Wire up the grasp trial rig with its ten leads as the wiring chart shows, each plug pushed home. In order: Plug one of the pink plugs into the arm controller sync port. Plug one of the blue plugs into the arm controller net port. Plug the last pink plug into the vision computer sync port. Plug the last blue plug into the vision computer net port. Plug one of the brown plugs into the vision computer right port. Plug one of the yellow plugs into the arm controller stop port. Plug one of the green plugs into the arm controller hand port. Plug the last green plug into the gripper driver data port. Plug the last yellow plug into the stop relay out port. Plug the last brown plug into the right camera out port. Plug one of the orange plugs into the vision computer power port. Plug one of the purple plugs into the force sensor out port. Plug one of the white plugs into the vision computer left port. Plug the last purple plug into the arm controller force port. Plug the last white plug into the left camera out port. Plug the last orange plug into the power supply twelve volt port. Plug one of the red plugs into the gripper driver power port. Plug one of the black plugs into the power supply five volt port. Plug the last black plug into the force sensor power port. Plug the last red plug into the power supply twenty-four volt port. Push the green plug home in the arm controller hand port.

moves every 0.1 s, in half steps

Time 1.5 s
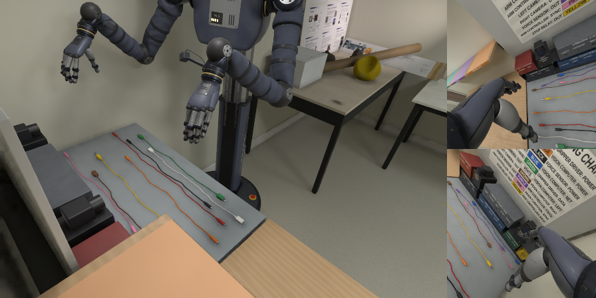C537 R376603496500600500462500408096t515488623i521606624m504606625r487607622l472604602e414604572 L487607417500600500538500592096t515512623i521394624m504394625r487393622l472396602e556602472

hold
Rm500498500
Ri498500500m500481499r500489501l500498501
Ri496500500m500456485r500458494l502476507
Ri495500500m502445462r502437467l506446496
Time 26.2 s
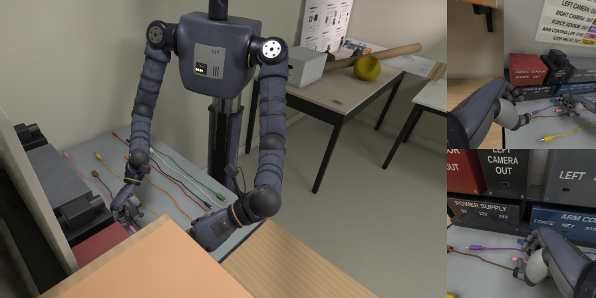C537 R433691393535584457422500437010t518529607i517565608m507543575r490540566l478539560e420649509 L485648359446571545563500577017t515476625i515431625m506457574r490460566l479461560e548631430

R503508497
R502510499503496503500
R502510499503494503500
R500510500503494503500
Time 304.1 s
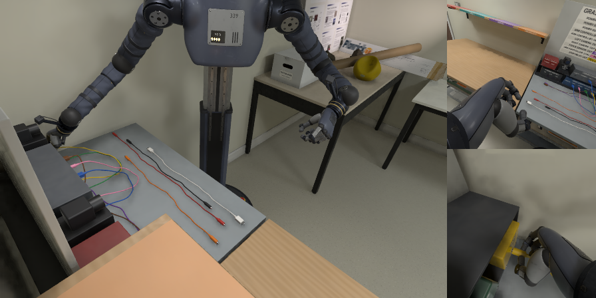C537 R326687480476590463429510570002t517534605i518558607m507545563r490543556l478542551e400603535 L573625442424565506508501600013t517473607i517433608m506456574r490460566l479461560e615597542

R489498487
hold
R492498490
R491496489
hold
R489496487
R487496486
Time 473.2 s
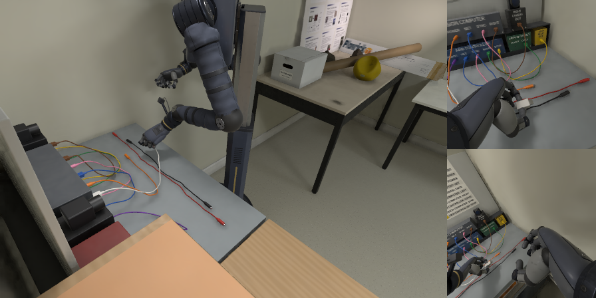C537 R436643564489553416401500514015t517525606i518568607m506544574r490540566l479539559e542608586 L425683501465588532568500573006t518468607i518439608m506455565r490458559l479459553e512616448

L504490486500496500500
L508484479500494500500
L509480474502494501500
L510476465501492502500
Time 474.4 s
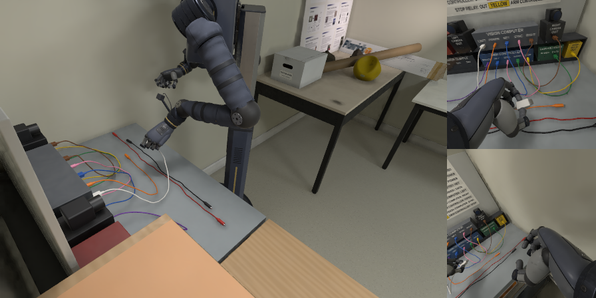C537 R436643564489553416401500513015t517525606i518568607m506544574r490540566l479539559e542608586 L432668476456587524549500587006t518468607i518439608m506455565r490458559l479459553e523604437

L517486453500482500500e517478484
L517486455500482500500
L515486454500482500500
L515488452500482500500
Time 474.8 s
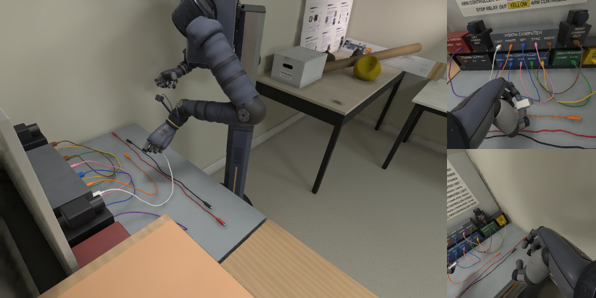C537 R436643564489553416401500513015t517525606i518568607m506544574r490540566l479539559e542608586 L435665466453587519537500593006t518468607i518439608m506455565r490458559l479459553e527599434

L515488452500482500500
L515490452500482500500e513480489
L515490452498482499500
L516488450498482499500
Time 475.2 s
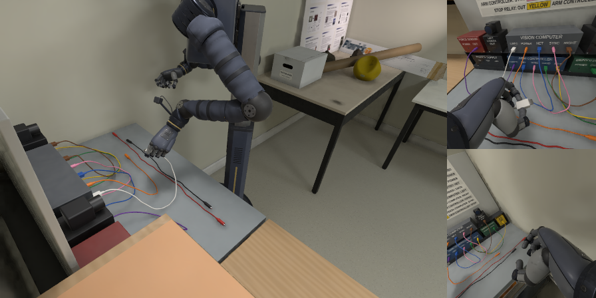C537 R436643564489553416401500513015t517525606i518568607m506544574r490540566l479539559e542608586 L439663455452587512524500597006t518468607i518439608m506455565r490458559l479459553e531595432

L518490451500482500500
L517490453500482500500e513478491
L519490453500482500500
L519492453500480500500
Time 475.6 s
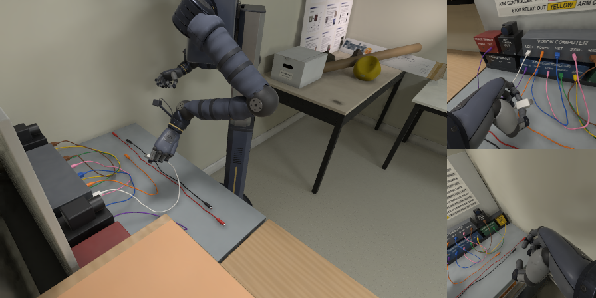C537 R436643564489553416401500513015t517525606i518568607m506544574r490540566l479539559e542608586 L443660444450587506510500599006t518468607i518439608m506455565r490458559l479459553e534589431

L517494453500480500500e511486499
L515494452498480499500
L515494452498478499500
L518496451500476500500e508494502
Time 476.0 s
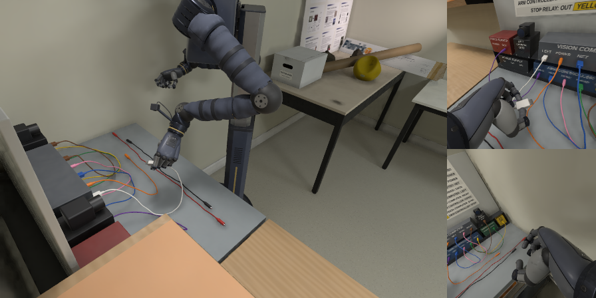C537 R436643564489553416401500514015t517525606i518568607m506544574r490540566l479539559e542608586 L447659433450587497494500600006t518468607i518439608m506455565r490458559l479459553e536587431

L517496453500476500500
L515494452500476500500
L515494452500476500500
L515496452498476499500e509504521
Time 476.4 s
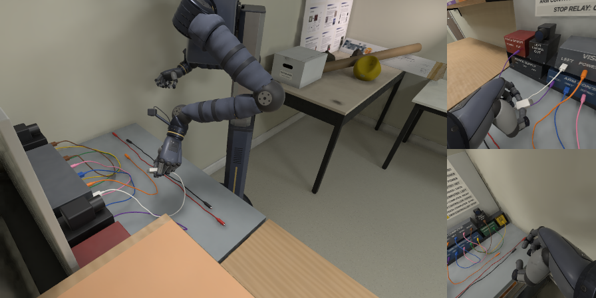C537 R436643564489553416401500514015t517525606i518568607m506544574r490540566l479539559e542608586 L450658422451587488476500597006t518468607i518439608m506455565r490458559l479459553e538586432

L515496454498476499500e513512537
L515496452500476500500e513520545
L516496450500474500500e509524544
L514498450498474499500e500528544
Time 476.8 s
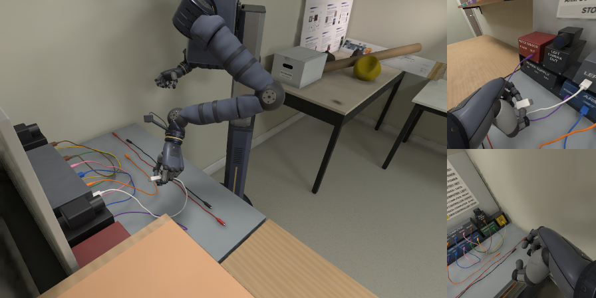C537 R436643564489553416401500513015t517525606i518568607m506544574r490540566l479539559e542608586 L454657411454587479458500591006t518468607i518439608m506455565r490458559l479459553e541589441

L509500451499476498500e491532539
L501500452501476498500
L492500452501476498500
L482502452501480496500
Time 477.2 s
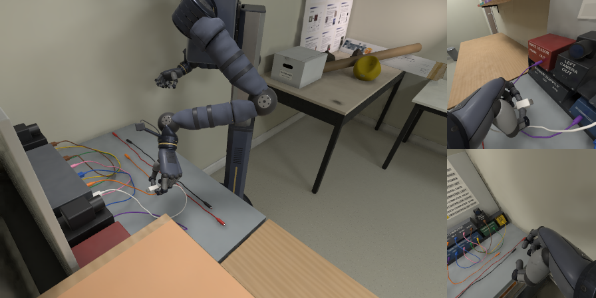C537 R436643564489553416401500514015t517525606i518568607m506544574r490540566l479539559e542608586 L454658400460587472443500582006t518468607i518439608m506455565r490458559l479459553e537596445

L476504452501480496500
L473504455500482494500e447536475
L468502458500484494500
L465502459499484496500
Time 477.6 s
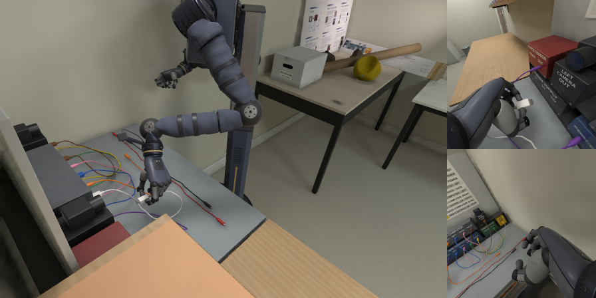C537 R436643564489553416401500514015t517525606i518568607m506544574r490540566l479539559e542608586 L447658390467589467433502574006t518468607i518439608m506455565r490458559l479459553e525604441

L465504461501486496500
L464508463501490496500e445520475
L464508463501492496500
L469506469
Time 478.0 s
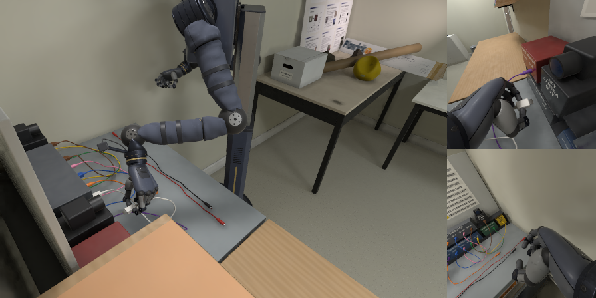C537 R436643564489553416401500514015t517525606i518568607m506544574r490540566l479539559e542608586 L440660382472590466427503569006t518468607i518439608m506455565r490458559l479459553e513609436

L473504476
L480502482
L485500488
hold
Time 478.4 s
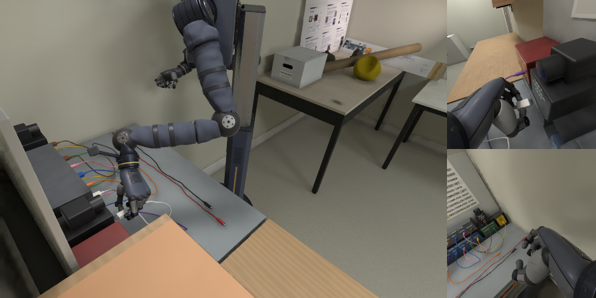C537 R436643564489553416401500514015t517525606i518568607m506544574r490540566l479539559e542608586 L436661378472590466427503569006t518468607i518439608m506455565r490458559l479459553e508610434

hold
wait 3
L498500499
L497500497
L497498497499500502500
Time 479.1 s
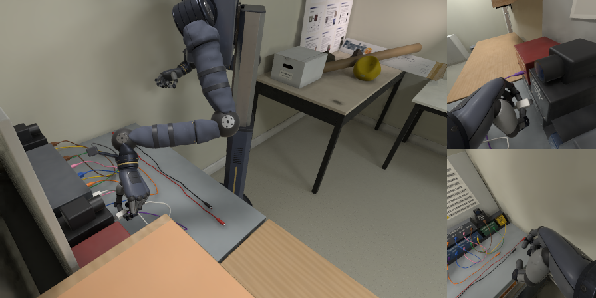C537 R436643564489553416401500514015t517525606i518568607m506544574r490540566l479539559e542608586 L436661378472590466427503569006t518468607i518439608m506455565r490458559l479459553e507611433

L497496497499498504500
L495498496
L495498495499500502500
L497498497499500502500
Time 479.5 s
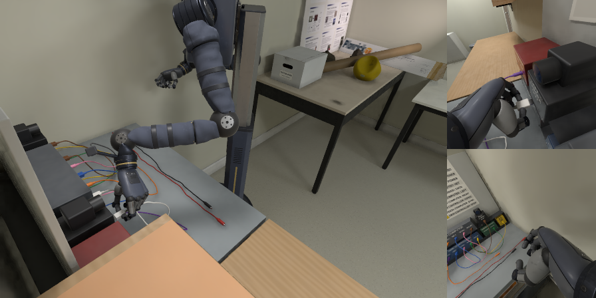C537 R436643564489553416401500514015t517525606i518568607m506544574r490540566l479539559e542608586 L434660377471589465427502568006t518468607i518439608m506455565r490458559l479459553e507611433

L499498498
hold
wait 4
L498498499
hold
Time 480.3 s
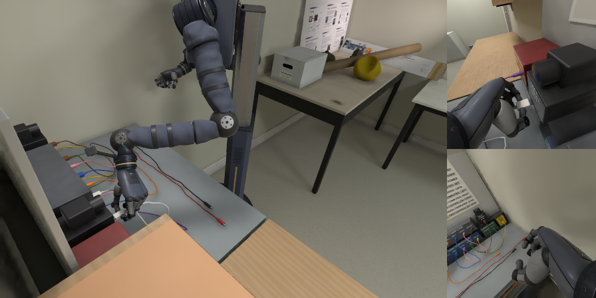C537 R436643564489553416401500514015t517525606i518568607m506544574r490540566l479539559e542608586 L434660377470589465427502568006t518468607i518439608m506455565r490458559l479459553e507611433

L498498501
L498498501
hold
hold
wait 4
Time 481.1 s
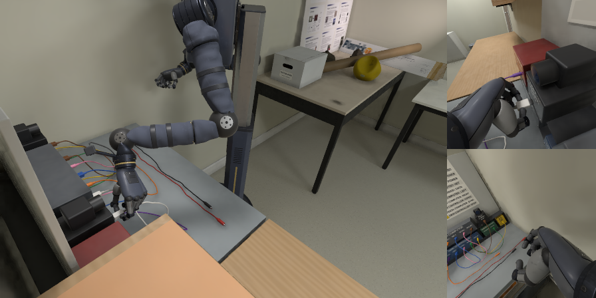C537 R436643564489553416401500514015t517525606i518568607m506544574r490540566l479539559e542608586 L434659377470589465427502568006t518468607i518439608m506455565r490458559l479459553e506611433

L499502498
L497502497
L497500497
hold
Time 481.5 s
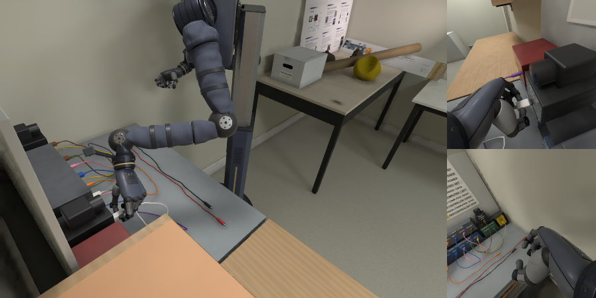C537 R436643564489553416401500514015t517525606i518568607m506544574r490540566l479539559e542608586 L433660376470589465427502568006t518468607i518439608m506455565r490458559l479459553e506611433

L499500498
L497500497
hold
L497500497e500496494
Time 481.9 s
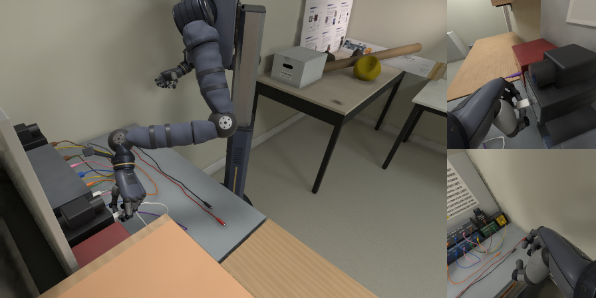C537 R436643564489553416401500513015t517525606i518568607m506544574r490540566l479539559e542608586 L433660376470589465427502568006t518468607i518439608m506455565r490458559l479459553e505611433

L497500495t501496498
Li501506497r499499499l500499500
L500500500t501494498i501507497m500500499r499499498l500499499
Lm500500498
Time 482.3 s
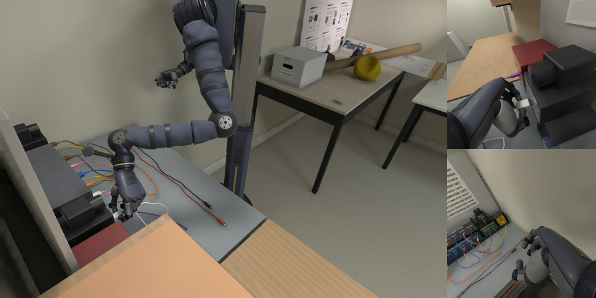C537 R436643564489553416401500514015t517525606i518568607m506544574r490540566l479539559e542608586 L433660376470589465427502568006t518468607i518440608m506455564r490457557l478459552e505611432

hold
Lt501494497r500499499l500500499
hold
hold
hold
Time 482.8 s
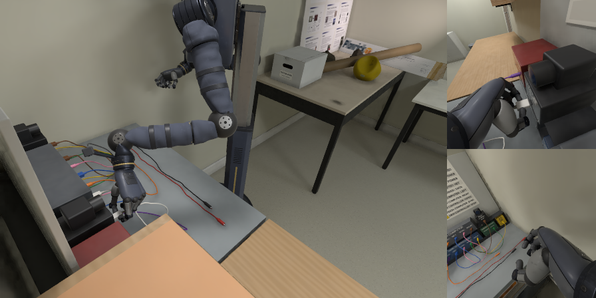C537 R436643564489553416401500514015t517525606i518568607m506544574r490540566l479539559e542608586 L433660376470589465427502568006t518468607i518440608m506455563r490457556l478458551e505611432

L498500499i501508496
Lt501493497
L499502498t501492496i502509495
Lt501491495i502510494
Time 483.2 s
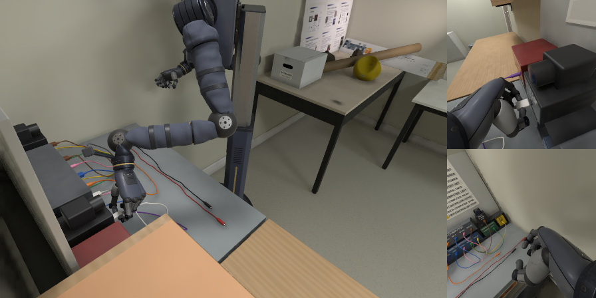C537 R436643564489553416401500514015t517525606i518568607m506544574r490540566l479539559e542608586 L433660376470589465427502568006t518468606i518440608m506455563r490457556l478458551e505611432

L497500497t501489495i502512494
Lt502487494i503513493
Lt502486493i503515492
Lt502485492i503516491r500500499
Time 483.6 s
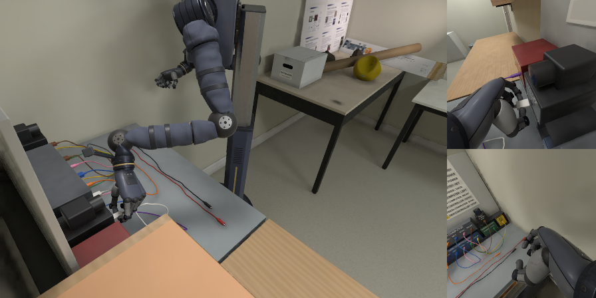C537 R436643564489553416401500513015t517525606i518568607m506544574r490540566l479539559e542608586 L433660376470589465427502568005t518467606i521440609m506455563r490457556l478458551e505611432

Li501516490
L495500496
Lt503485492
L497500497
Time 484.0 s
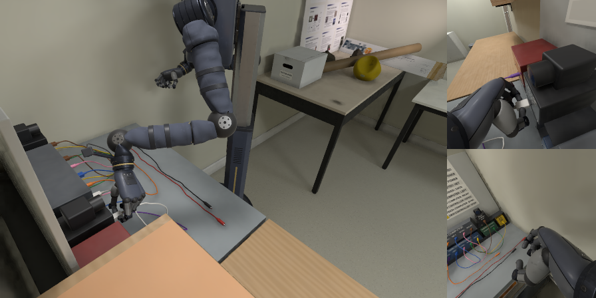C537 R436643564489553416401500514015t517525606i518568607m506544574r490540566l479539559e542608586 L433660376470589465427502568005t518468606i518440608m506455563r490457556l478459551e505611432

hold
hold
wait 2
L497500495
L495498495
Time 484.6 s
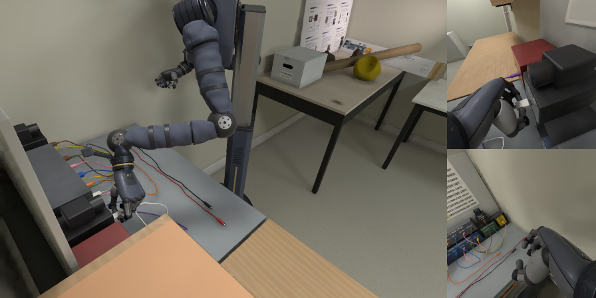C537 R436643564489553416401500514015t517525606i518568607m506544574r490540566l479539559e542608586 L433660375470589465427502568005t518467606i518440608m506455563r490457556l478459551e505611432

L493498494
hold
L492500492
hold
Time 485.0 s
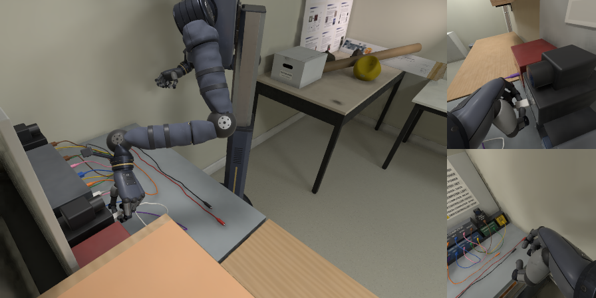C537 R436643564489553416401500513015t517525606i518568607m506544574r490540566l479539559e542608586 L432660375470589465427502568004t517467606i518440608m506455563r490457556l478459551e504611432

L492500492
L490500491
L490500491
L488500491
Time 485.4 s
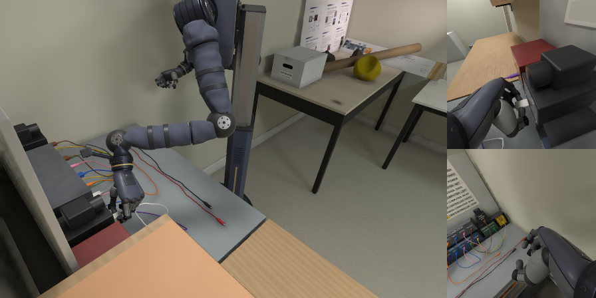C537 R436643564489553416401500513015t517525606i518568607m506544574r490540566l479539559e542608586 L432660375470589465427502568004t517467605i518440608m506455563r490457556l478459551e504611432

L489500489
hold
L490500491
L490500491
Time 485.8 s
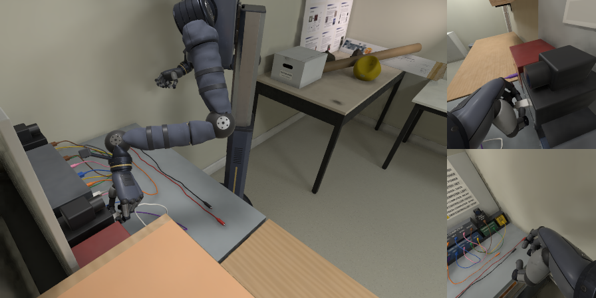C537 R436643564489553416401500513015t517525606i518568607m506544574r490540566l479539559e542608586 L431660374470589465427502568004t517467605i518440608m506455563r490457556l478459551e503611431

hold
L491498489
L489498489
hold
hold
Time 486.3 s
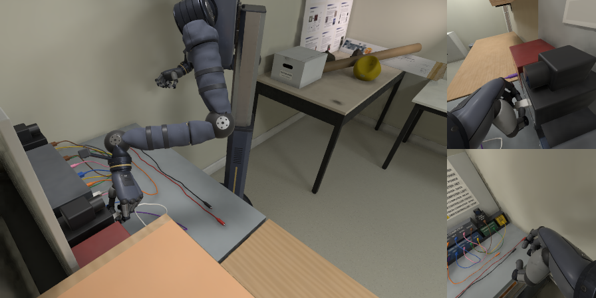C537 R436643564489553416401500513015t517525606i518568607m506544574r490540566l479539559e542608586 L431660374470589465426502568004t517467605i518440608m506455563r490457556l478459551e503611431

hold
L493500494
L497498497
L500500500
L503500503
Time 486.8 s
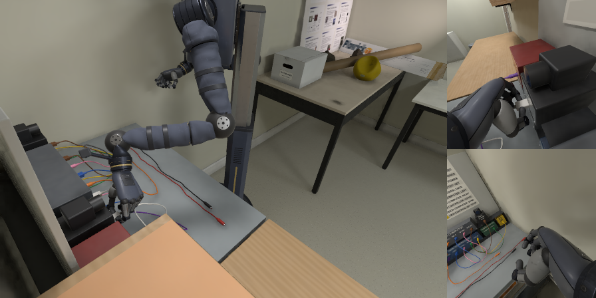C537 R436643564489553416401500514015t517525606i518568607m506544574r490540566l479539559e542608586 L431660374470589465427502568004t518467606i518440608m506455563r490457556l478459551e504611432

L505500505
L505500505500500500500t502488494i503514492
L505498505t502487494i503515492
Lt501486493i503515491
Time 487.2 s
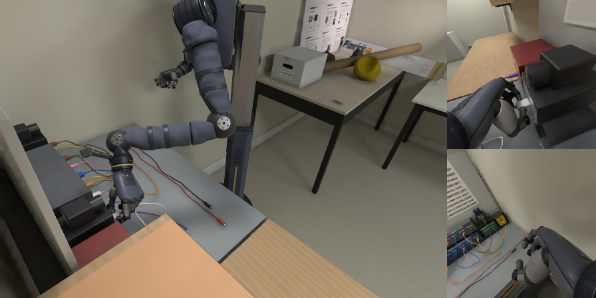C537 R436643564489553416401500514015t517525606i518568607m506544574r490540566l479539559e542608586 L432660375470589465427502568004t520467606i519440608m506455563r490457556l478459551e504611432

hold
hold
hold
L503500503t501492496i502509495
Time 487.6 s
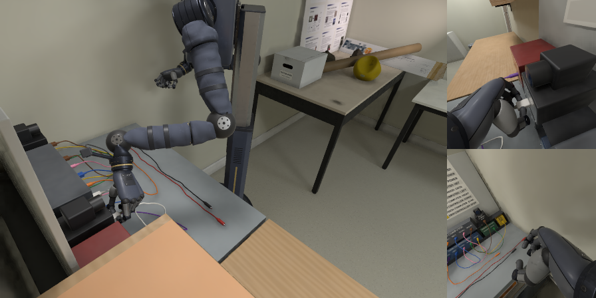C537 R436643564489553416401500514015t517525606i518568607m506544574r490540566l479539559e542608586 L432660375470589465427502568004t519467606i518440608m506455563r490457556l478459551e504611432

L502500501t500499500i500501500
Lt500501500i500499500
Lt500503501i500498500
Lt500504500i500497499
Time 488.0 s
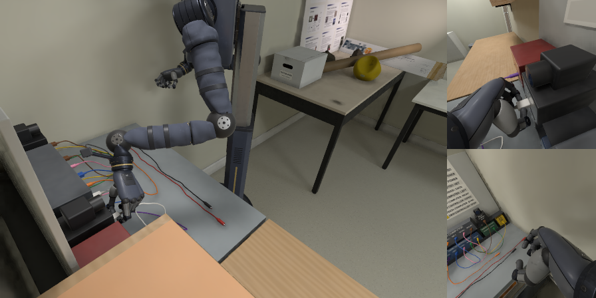C537 R436643564489553416401500514015t517525606i518568607m506544574r490540566l479539559e542608586 L432660375470589465427502568008t520470607i518438609m506455563r490457556l478459551e504611432

Lt499507500i499493499m500501502r500501502l500501501
Lt498507500m500501506r500502504l500501504
Lt498502500r500503505l500501503
L499498502i500499500m500500506r500501506l501501505
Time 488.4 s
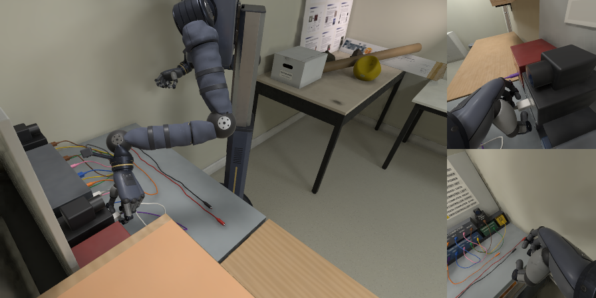C537 R436643564489553416401500513015t517525606i518568607m506544574r490540566l479539559e542608586 L432660375470589465427502568017t518476607i517432608m506457569r490459560l478460554e504611432

L505490505t499498499m500500505l501500503
L512480509m500500505r500499503l500500503
L518474517500502500500r500500502l500500502
L520472526499506502500r500500502e534486503
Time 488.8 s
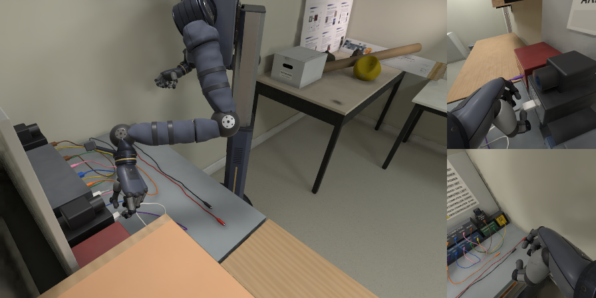C537 R436643564489553416401500513015t517525606i518568607m506544574r490540566l479539559e542608586 L435655378469589465428502569015t517474606i517432608m506457574r490459564l478460558e508610433

L525478544499514502500
L527486559499520502500r500501501l501500501
L528496566499524502500e566476522
L525500567499528504500
